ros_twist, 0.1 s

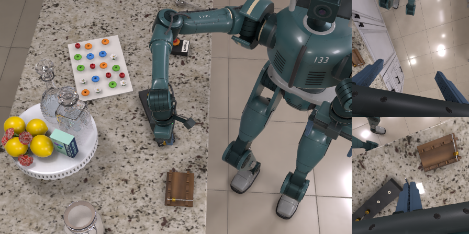R 545 -228 124, -5 12 -99, 92 39 0, 2. L 434 207 353, 0 0 -100, 0 100 0, 110. Base. Camera 1266 259 1526, -48 -31 -83, -55 84 0

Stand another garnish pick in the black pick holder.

right_twist: {linear: {x: -0.077, y: -0.090, z: -0.001}, angular: {x: 0.61, y: 0.27, z: -0.11}}
right_gripper: {position: 0.000}
left_twist: {linear: {x: 0.000, y: 0.000, z: 0.000}, angular: {x: 0.00, y: 0.00, z: 0.00}}
left_gripper: {position: 0.110}
cmd_vel: {linear: {x: 0.000, y: 0.000}, angular: {z: 0.00}}
